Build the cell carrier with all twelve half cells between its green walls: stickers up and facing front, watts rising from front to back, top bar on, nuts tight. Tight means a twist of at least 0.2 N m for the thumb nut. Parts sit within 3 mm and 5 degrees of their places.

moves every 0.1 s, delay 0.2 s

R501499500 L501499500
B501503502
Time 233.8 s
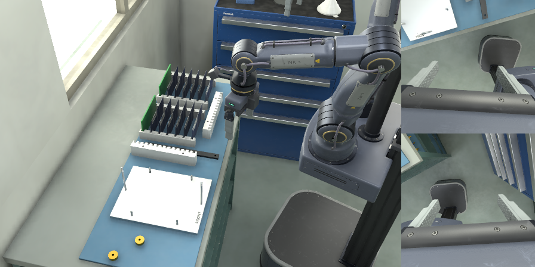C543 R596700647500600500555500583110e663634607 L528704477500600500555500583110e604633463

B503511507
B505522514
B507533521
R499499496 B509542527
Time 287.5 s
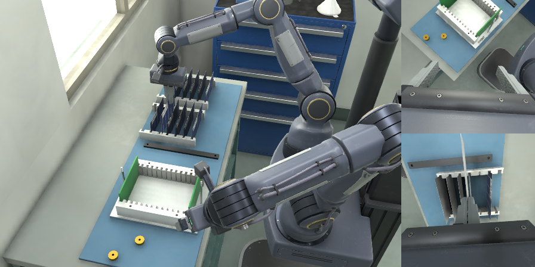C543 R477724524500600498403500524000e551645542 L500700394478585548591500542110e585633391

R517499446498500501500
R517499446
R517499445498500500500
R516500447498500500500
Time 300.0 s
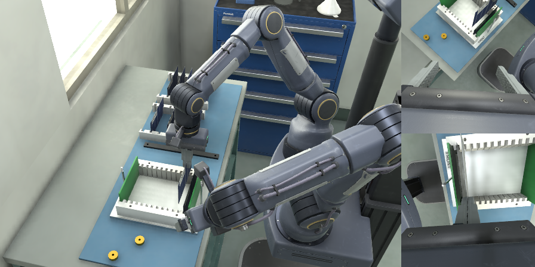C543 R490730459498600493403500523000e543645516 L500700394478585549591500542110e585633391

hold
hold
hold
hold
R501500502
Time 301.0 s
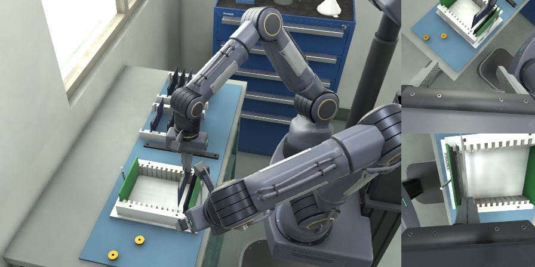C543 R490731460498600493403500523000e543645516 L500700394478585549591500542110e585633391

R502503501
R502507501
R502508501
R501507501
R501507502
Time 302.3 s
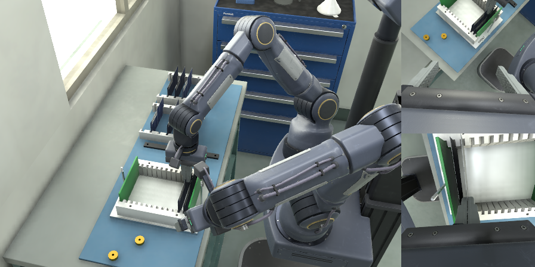C543 R490744459500600500403500524000e538649510 L500700394478585549591500542110e585633391

R500502501500500500500
hold
hold
R502499500500500500510
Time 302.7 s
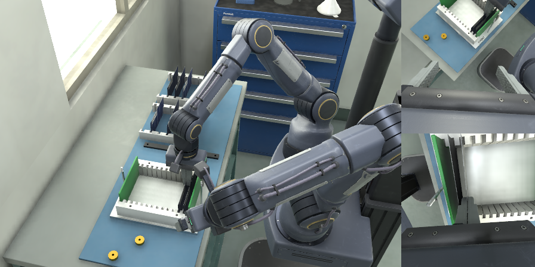C543 R490746459500600500403500524000e537650509 L500700394478585549591500542110e585633391

R502499500500500500508
hold
R501500501
hold
hold
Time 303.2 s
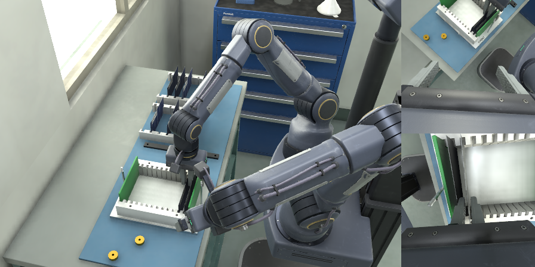C543 R490746459500600500403500524010e537650509 L500700394478585549591500542110e585633391

hold
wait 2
R501491501
R501482501
R501470502
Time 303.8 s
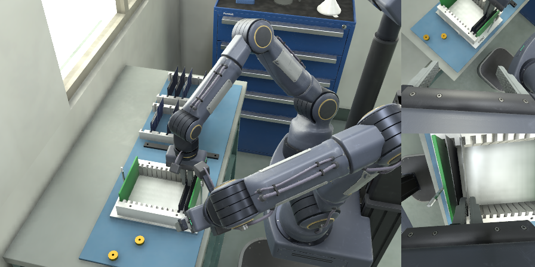C543 R490746459500600500403500524006e537650510 L500700394478585549591500542110e585633391

R501464506500500500514
R501470519
R501483533
R502493545
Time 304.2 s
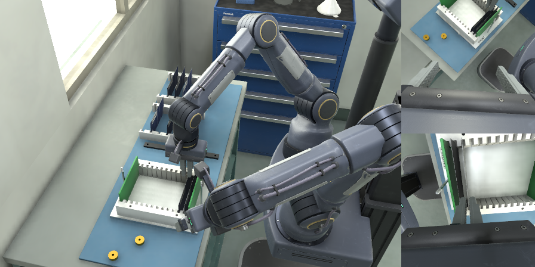C543 R490733461500600500403500524006e542645514 L500700394478585549591500542110e585633391

R502498551
R501499553
R501499552
R502499554
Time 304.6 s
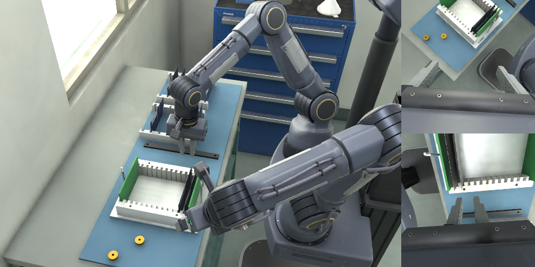C543 R491731480500600500403500524020e549642526 L500700394478585549591500542110e585633391

R502500553
R501500553
R501499552
R502499553
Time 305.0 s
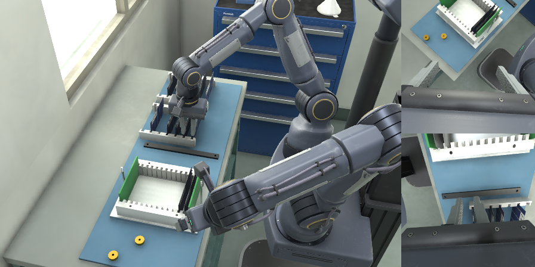C543 R491731503500600500403500524020e556640537 L500700394478585549591500542110e585633391

R502499552
R501499552
R501501550
R501508543
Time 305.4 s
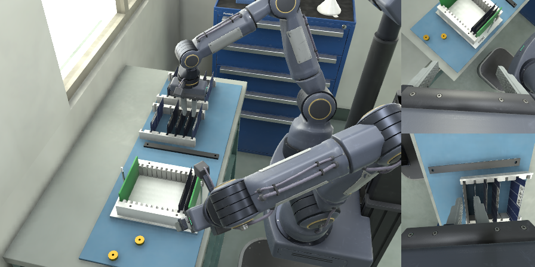C543 R492731526500600500403500524020e562641544 L500700394478585549591500542110e585633391

R502518532
R501531517
R501539506
R501533500
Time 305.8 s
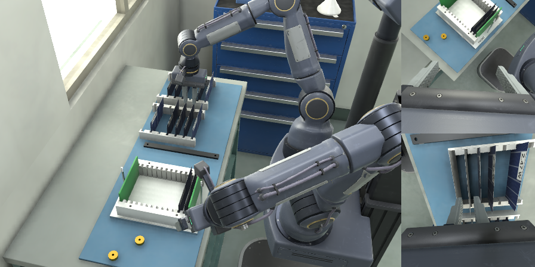C543 R492736543500600500403500524020e561643548 L500700394478585548591500542110e585633391

R501521499500500501500
R501510499
hold
R501499500
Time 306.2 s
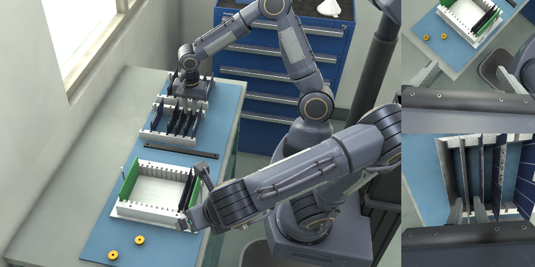C543 R492749543500600500403500524020e556646550 L500700394478585548591500542110e585633391

R501499500500500500480
hold
hold
hold
hold
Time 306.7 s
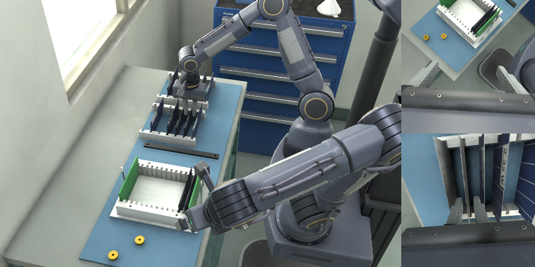C543 R492749543500600500403500524019e556646550 L500700394478585548591500542110e585633391

hold
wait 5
R501499499
hold
hold
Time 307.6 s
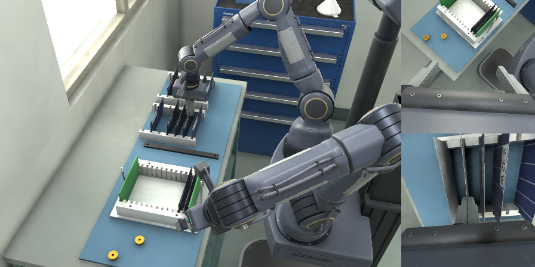C543 R492749543500600500403500524000e556646550 L500700394478585548591500542110e585633391

hold
R501492500
R501483500
R501469499
R501458496
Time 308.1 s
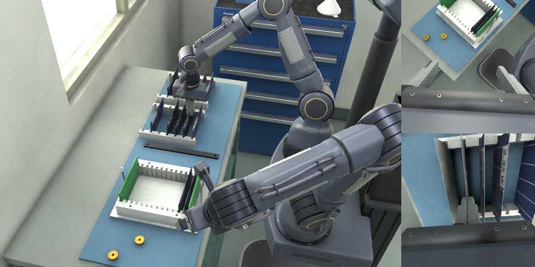C543 R492747543500600500403500524000e558645549 L500700394478585548591500542110e585633391

R500457485
R499461472499500500500
R499471460
R499480454498500500500
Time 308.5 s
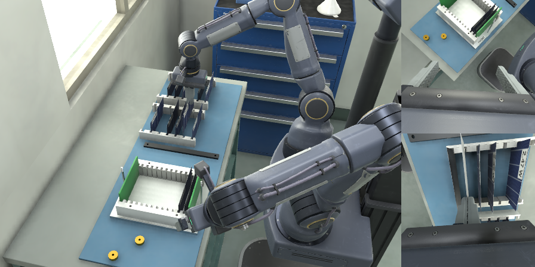C543 R492730538500600500403500524000e564640546 L500700395478585548591500542110e585633391

R498487450
R498492449
R499496449498500501500
R499498449
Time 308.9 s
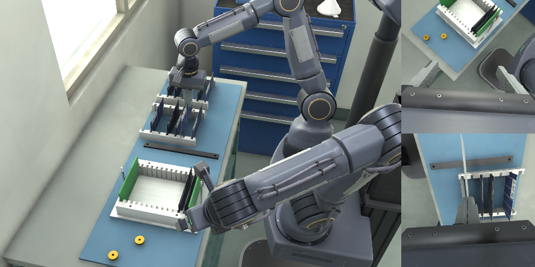C543 R490722518500600498403500524000e561639540 L500700394478585548591500542110e585633391

R499500449498500500500
R498500449498500500500
R498499448
R499499449498500501500
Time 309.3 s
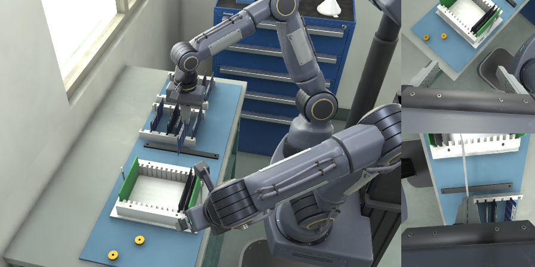C543 R489722496499600496403500524000e554640532 L500700394478585548591500542110e585633391

R499500448
R499503450498500501500
R499511457
R499519465
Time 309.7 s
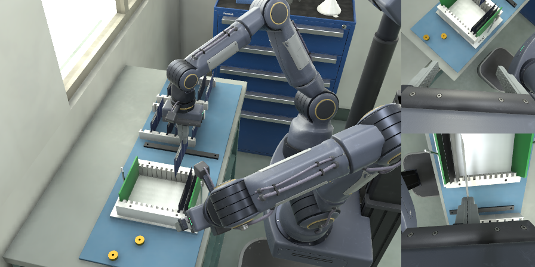C543 R487722473499600494403500524000e547643522 L500700394478585548591500542110e585633391

R500520480499500500500
R501516494
R501509500
hold
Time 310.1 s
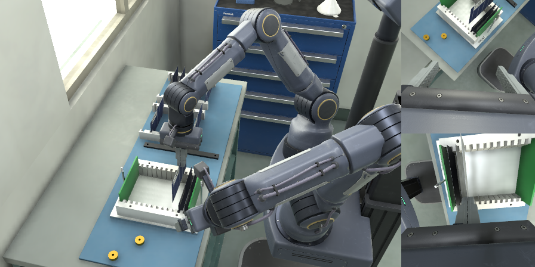C543 R486730460499600493403500524000e541646515 L500700394478585549591500542110e585633391

hold
R502499501
hold
R501502502
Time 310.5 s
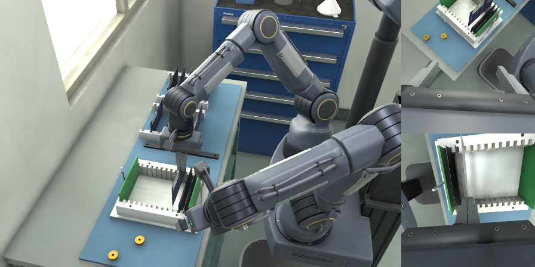C543 R486731460498600492403500524000e541646515 L500700394478585549591500542110e585633391

R501506502
R501508502
R501507501
R502507502
